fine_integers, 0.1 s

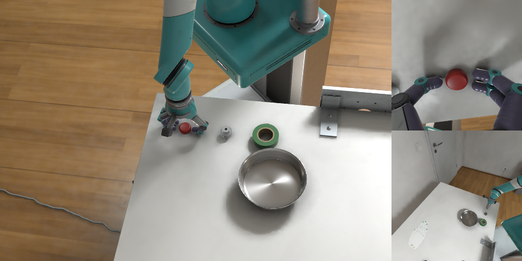R 360 210 -1, 0 0 -100, 57 -82 0, 37, tips 0 -26 108, 10 26 109, -10 26 109. Camera 692 915 1181, -25 -49 -84, -81 57 -9
35953,20972,-98,29964,9440,-26,3748,0,-2571,10769,967,2616,10877,-967,2619,10879

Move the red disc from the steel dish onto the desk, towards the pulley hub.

36020,20963,1157,29976,9443,68,4086,0,-2765,10773,967,2943,10880,-967,2897,10888
